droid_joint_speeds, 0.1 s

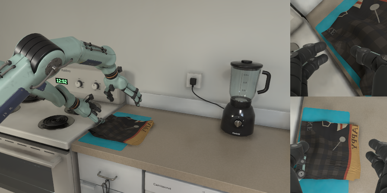R joints 12 38 14 69 -53 50 88, 834 -358 182, 55 -5 -83, 0 -100 6, 129, tips 0 -77 176, 15 75 178, -15 75 178. L joints -37 68 -9 67 109 -23 -30, 829 -205 67, 76 -22 -62, -51 -78 -35, 50, tips 0 37 176, 15 -35 178, -15 -36 178. Torso joints 486. Camera -138 -862 569, 88 35 -32, 38 -93 1

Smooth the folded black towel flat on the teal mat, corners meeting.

[0.01, 0.01, 0.00, -0.01, 0.00, 0.00, -0.01, 0.15, 0.000, 0.000, 0.000, 0.000, 0.000, 0.000, 0.000, 0.000, 0.000, -0.02, 0.02, -0.14, 0.09, -0.19, 0.15, 0.20, 0.67, 0.000, 0.000, 0.000, 0.000, 0.000, 0.000, 0.000, 0.000, 0.000, 0.000]
